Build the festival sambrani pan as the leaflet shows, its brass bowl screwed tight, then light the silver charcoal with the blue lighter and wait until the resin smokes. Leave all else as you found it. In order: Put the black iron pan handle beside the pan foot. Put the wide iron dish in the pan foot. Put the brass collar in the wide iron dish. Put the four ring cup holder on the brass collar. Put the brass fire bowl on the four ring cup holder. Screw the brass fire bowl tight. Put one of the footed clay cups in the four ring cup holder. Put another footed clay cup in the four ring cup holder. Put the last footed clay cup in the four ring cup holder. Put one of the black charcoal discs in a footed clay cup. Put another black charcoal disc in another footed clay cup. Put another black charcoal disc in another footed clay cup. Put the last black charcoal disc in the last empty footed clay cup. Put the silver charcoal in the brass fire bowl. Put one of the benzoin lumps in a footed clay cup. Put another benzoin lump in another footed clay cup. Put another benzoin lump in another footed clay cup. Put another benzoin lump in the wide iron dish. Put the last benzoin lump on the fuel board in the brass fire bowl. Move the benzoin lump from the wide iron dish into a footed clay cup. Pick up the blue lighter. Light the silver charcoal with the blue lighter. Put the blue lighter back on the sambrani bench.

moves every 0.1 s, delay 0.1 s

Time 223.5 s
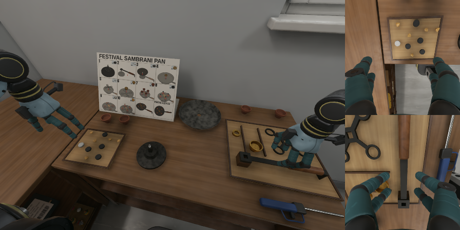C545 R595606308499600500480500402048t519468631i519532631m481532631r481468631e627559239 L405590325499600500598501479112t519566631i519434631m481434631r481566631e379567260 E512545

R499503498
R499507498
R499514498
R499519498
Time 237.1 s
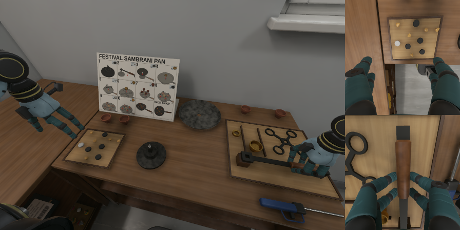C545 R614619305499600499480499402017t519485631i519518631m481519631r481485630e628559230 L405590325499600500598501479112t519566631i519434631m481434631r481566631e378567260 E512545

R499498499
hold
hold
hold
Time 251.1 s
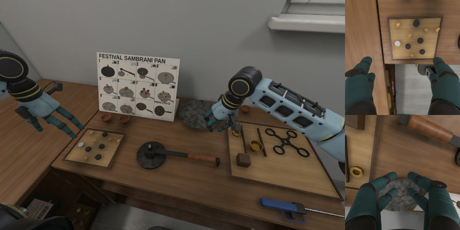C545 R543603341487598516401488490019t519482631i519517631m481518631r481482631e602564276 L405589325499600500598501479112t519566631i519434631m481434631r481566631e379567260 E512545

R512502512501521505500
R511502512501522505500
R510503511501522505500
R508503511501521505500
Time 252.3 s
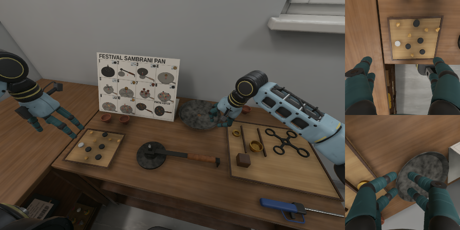C545 R550609353483595525422471555019t519482631i519517631m481518631r481482631e602567276 L405590325499600500598501479112t519566631i519434631m481434631r481566631e379567260 E512545

R503508510500519507500
R503508509500518507500
R503507507500516506500
R502506506500513505500
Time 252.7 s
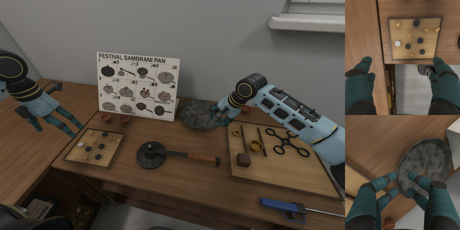C545 R551611357481594528438466571019t519482631i519517631m481518631r481482631e601569276 L405589325499600500598501479112t519566631i519434631m481434631r481566631e379567260 E512545

R502504504500510503500
R502502503500507502500
hold
R501500500
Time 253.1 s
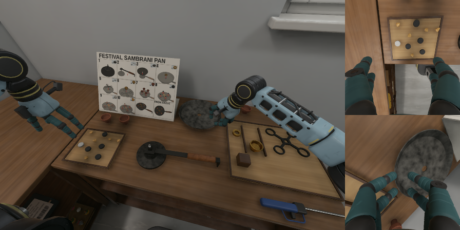C545 R552612359481593530448464577019t519482631i519517631m481518631r481482631e601570276 L405589325499600500598501479112t519566631i519434631m481434631r481566631e379567260 E512545

hold
hold
hold
L501501500500501499500
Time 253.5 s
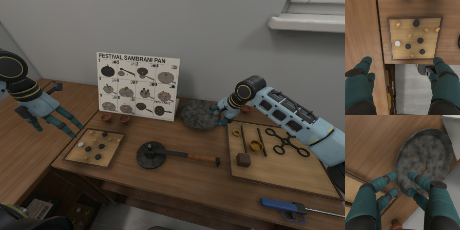C545 R552613359481593530449464578019t519482631i519517631m481518631r481482631e600570276 L405589325499600500598501479112t519566631i519434631m481434631r481566631e379567260 E512545

L502505503501502496500
L504509506502503493500e503510501
L506514510503505490500e505517503
L511518515504508487500e508524506
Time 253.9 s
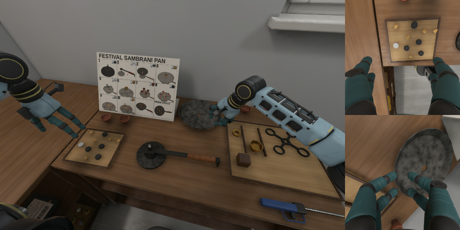C545 R552613359481593530449464578019t519482631i519517631m481518631r481482631e600570276 L405591326504600501597496477112t519566631i519434631m481434631r481566631e379568260 E512545

L518523521505511484500e511528510
L528525527507515482500e516532516
L540526533509519480500e521535522
L554525539511523479500e527536530
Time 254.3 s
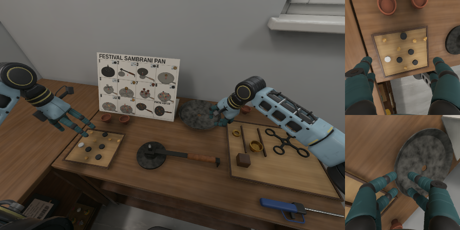C545 R552613359481593531448464578019t519482631i519517631m481518631r481482631e601570276 L414601335525597505590479461112t519566631i519434631m481434631r481566631e384579264 E512545

L569521545514527480500e533533539
L585513548517532481500
L600506545520539484500e544518552
L612499538524546489500e546507555
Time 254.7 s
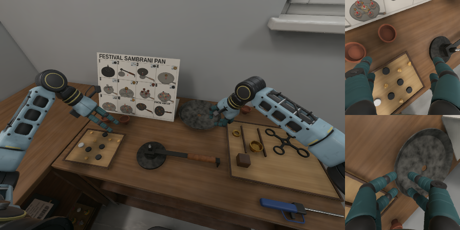C545 R552613359481593530448464578019t519482631i519517631m481518631r481482631e601571276 L435606349545589506569470435112t519566631i519434631m481434631r481566631e392587274 E512545

L618492530527551493500e548495556
L618486521530553498500e548484555
L612482514531553502500e548474552
L603481508533552506500e547466547
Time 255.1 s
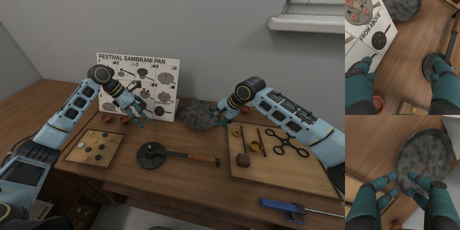C544 R552611361481593531449464578019t519482631i519517631m481518631r481482631e600568277 L473602361553585502518490402112t519566631i519434631m481434631r481566631e407585296 E512545

L590481505533549509500e544460541
L576482503532545511500e541456534
L561483503530540513500e537454527
L547485505528535514500e532455520
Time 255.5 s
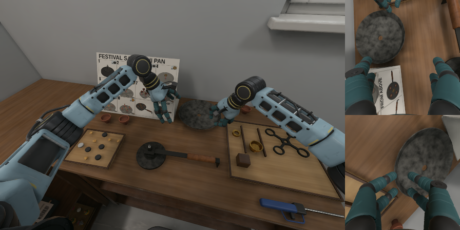C545 R552613359481593530449464578019t519482631i519517631m481518631r481482631e600571275 L502599361545589505464524410112t519566631i519434631m481434631r481566631e422575307 E512545

L535487506525530515500e528459515
L525488507521525514500e523464510
L516490507517519512500e519471507
L510491506513513508500e513479504
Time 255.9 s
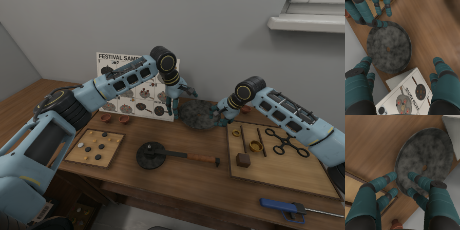C545 R552613359481593530449464578019t519482631i519517631m481518631r481482631e600571275 L514594364533593518430536438112t519566631i519434631m481434631r481566631e433559314 E512545

L505495503508507505500e508488502
L502497501e504493501
Le502498500
hold
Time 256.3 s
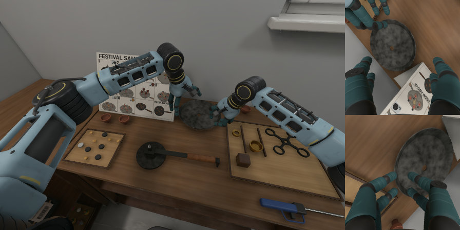C545 R551613359481593530449464578019t519482631i519517631m481518631r481482631e600570275 L515593365530593522425537445112t519566631i519434631m481434631r481566631e434556314 E512545

hold
hold
R500501499 L499504499t500497500i500504500m500504500r500496500
R500503499 L499509499t500488500i500512500m500512500r500488500
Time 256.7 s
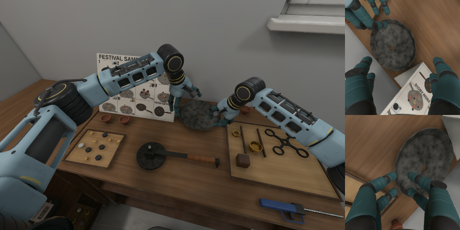C544 R552612361481593531449464578019t519482631i519517631m481518631r481482631e600568277 L516592367530593522424537446112t519565631i519435631m481435631r481565631e434554317 E512545

R500506499 L500517499t500488500i500512500m500512500r500488500
R500509499 L500523499t500489500i500511500m500511500r500489500
R499511498 L500529499t500489500i500511500m500511500r500489500
R499512498 L499532498t500489500i500511500m500511500r500489500
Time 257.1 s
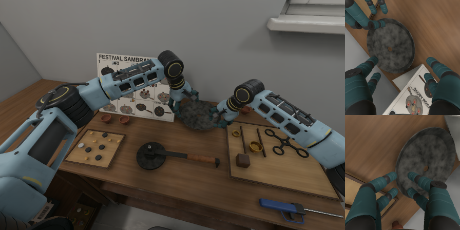C544 R552614361481593531449464578019t519482631i519517631m481518631r481482631e600570276 L516599367530593522424537446086t519550631i519449631m481449631r481551631e434557317 E512545

R499513498 L499533498t500489500i500511500m500511500r500489500
R500513498 L499532498t500489500i500511500m500511500r500489500
R500513499 L500531498t500489500i500511500m500511500r500489500
R500512499 L500530498t500489500i500511500m500511500r500489500
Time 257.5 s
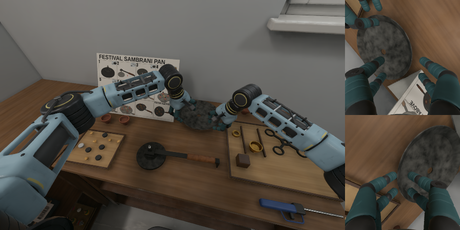C544 R552618360481593531449464578019t519482631i519517631m481518631r481482631e599571276 L516608367530593522424537446062t519538631i519460631m481460631r481540631e433561316 E512545

R500511499 L500529498t500488500i500512500m500512500r500488500
R500511499 L499526499t500488500i500512500m500512500r500488500e501509499
R500509499 L499523499t500488500i500513500m500513500r500487500
R500508499 L499519499t500494499i500506499m500506499r500494499
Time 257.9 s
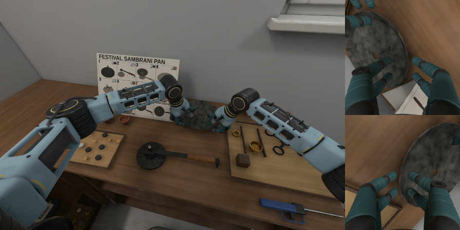C544 R552622360481593531449464578019t519482631i519517631m481518631r481482631e599573275 L516618367530593522424537446034t519524632i519473632m481473632r481527632e433565315 E512545

R500505499 L499516498t500496499i500506499m500506499r500494499
R500504498 L500512498t500497499i500505499m500505499r500495499
R500503498 L500509499t500493498i500511497m500511497r500489497
L500506499t500499499i500503499m500503499r500497499
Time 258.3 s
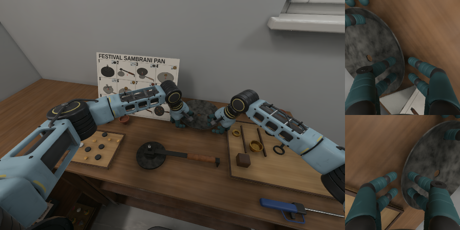C545 R552626358481593531449464578018t519483631i519517631m481518631r481483631e600576274 L515625364530593522425537445018t519516630i519482630m481482630r481518630e434569312 E512545

L499504500t500494498i500510497m500510497r500490497
R499502499 Lt500504502i500497502m500497502r500503502
hold
Li500494502m500494502
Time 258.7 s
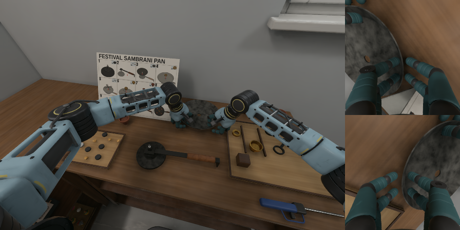C545 R552626359481593530448464578018t519483631i519517631m481518631r481483631e600576274 L515626365530593522425537445012t519514630i519486630m481486630r481514630e434570312 E512545

Rt500498501r500498501 Li500497501m500497501
Rt500497501 Lt500504501r500504501
Rt500504500i500495500m500495500r500503500 Lt500497501i500505500m500505500r500497501
Rr500504500
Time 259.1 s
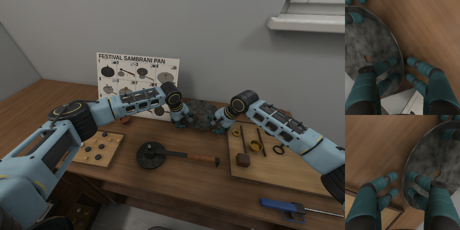C545 R552626359481593530448464578018t519484631i519517631m481518631r481483631e599576274 L515626365530593522425537445017t519516631i519482631m481482631r481515631e434570312 E512545

Rm500495500 Lt500496501i500505500m500505500r500496501
Rt500504500i500495500m500495500r500503500 Lt500495500i500505500m500505500r500495500
Rt500504501i500501500m500501500r500503501 Lt500495500i500505500m500505500r500495500
Ri500501500m500501500r500503501 L500500499t500494500i500501500m500500499r500494500
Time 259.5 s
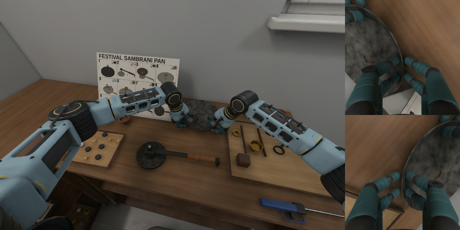C545 R551626359481593531448464578008t519489631i519513631m481513631r481488630e599576274 L515626365530593522425537445006t519510631i519487631m481487631r481510631e434570312 E512545

Rt500505501r500504501 Lt500495500i500499500m500499500r500495500
Rt500505500r500505500 Lt500491495i500517492m500517492r500485492
Rr500505500 Lt500482488i500532481m500532482r500473481
Rt500505497i500492497m500492497r500507497 Lt500477482i500541469m500541470r500465470
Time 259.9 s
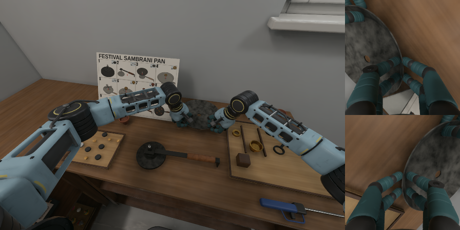C545 R551626358481593530449464578004t519494632i519514631m481514631r481492631e599576274 L515626365530593522425537445000t519504630i519489631m481489631r481504630e434570312 E512545

Rt500514491i500476488m500476488r500521487 Li500538472m500538472
R500499499t500522484i500464476m500463476r500531475 Lt500477484r500466471
Rt500524482i500463473m500462472r500533472 Li500536473m500536473
Rt500523483i500464474m500463473r500532473
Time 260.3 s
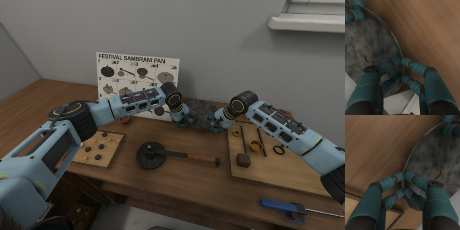C545 R551627358480593531448464578000t519497629i519511630m481511630r481497629e599576274 L515626364530593522425537445000t519504629i519491630m481491630r481504630e434570312 E512545

R501497498t500523484m500464474 L499497498
R501495498 L499495498
R501491497 L499491497
R501488496 L499488496
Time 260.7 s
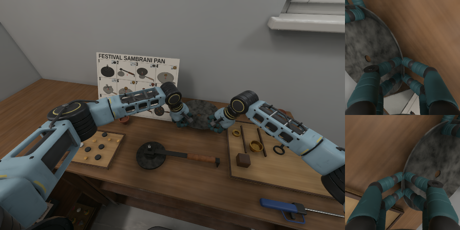C545 R551626358480593531448463577000t519497629i519510629m481510630r481497629e600576274 L515626364530593522425537445000t519504629i519491630m481491630r481504630e433570312 E512545

R501485495 L499485495
R501483495 L499484495
R501483495 L499483495t500478486
R501483496 L499483495
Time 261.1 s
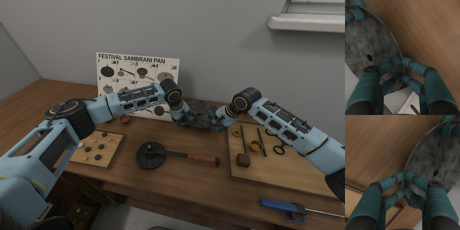C546 R551621357480593530449464578000t519498629i519510629m481510630r481497629e601574273 L515621363530593521425537445000t519504629i519491630m481492630r481505630e432568312 E512545

R501485496 L499485496
R501487496 L499487496
R501490497 L499490497
R501492498
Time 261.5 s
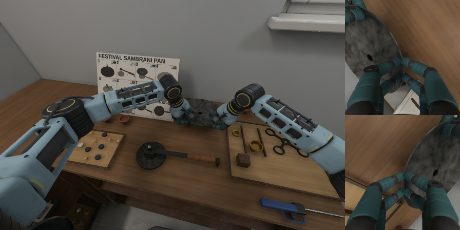C546 R551618356479593530449464578000t519498629i519510629m481510630r481497629e602573273 L515618362531593521425537445000t519504629i519491630m481492630r481505630e432567312 E512545

L499495499r500465470
hold
L499497499
hold
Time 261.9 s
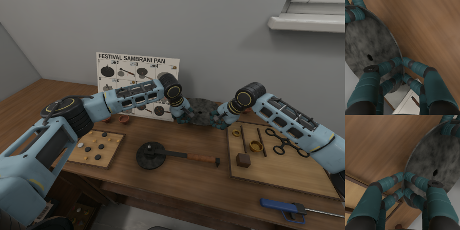C546 R551617356479593530449464578000t519498629i519510629m481510630r481497629e602573273 L515617362531593521425537445000t519504629i519491630m481492630r481505630e432567312 E512545

Rt499522485r500533472
hold
R500495499e499495501 L498496499
R500489499e499489501 L498490499e501489501
